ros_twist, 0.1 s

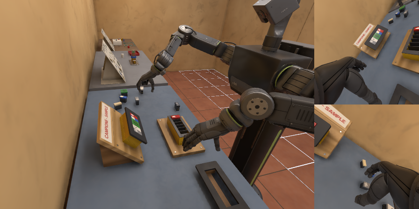R 568 -227 129, 0 1 -100, 96 -29 -1, 57, tips 13 5 104, 20 74 106, 5 74 105, -8 34 55, -18 33 50. L 500 280 172, 0 0 -100, -91 41 0, 81, tips 13 10 103, 18 -89 104, 3 -90 105, -11 -90 102, -24 -88 86. Base. Camera 748 598 539, -25 -82 -51, -96 27 4

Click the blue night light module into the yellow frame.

right_twist: {linear: {x: 0.129, y: -0.120, z: -0.017}, angular: {x: -0.01, y: 0.02, z: -0.26}}
right_gripper: {position: 0.057}
right_thumb: {thumb_x: 0.000, thumb_y: 0.000, thumb_z: 0.000}
right_index: {index_x: 0.000, index_y: 0.000, index_z: 0.000}
right_middle: {middle_x: 0.000, middle_y: 0.000, middle_z: 0.000}
right_ring: {ring_x: 0.000, ring_y: 0.000, ring_z: 0.000}
right_little: {little_x: 0.000, little_y: 0.000, little_z: 0.000}
left_twist: {linear: {x: 0.000, y: 0.000, z: 0.000}, angular: {x: 0.00, y: 0.00, z: 0.00}}
left_gripper: {position: 0.081}
left_thumb: {thumb_x: 0.000, thumb_y: 0.000, thumb_z: 0.000}
left_index: {index_x: 0.000, index_y: 0.000, index_z: 0.000}
left_middle: {middle_x: 0.000, middle_y: 0.000, middle_z: 0.000}
left_ring: {ring_x: 0.000, ring_y: 0.000, ring_z: 0.000}
left_little: {little_x: 0.000, little_y: 0.000, little_z: 0.000}
cmd_vel: {linear: {x: 0.000, y: 0.000}, angular: {z: 0.00}}
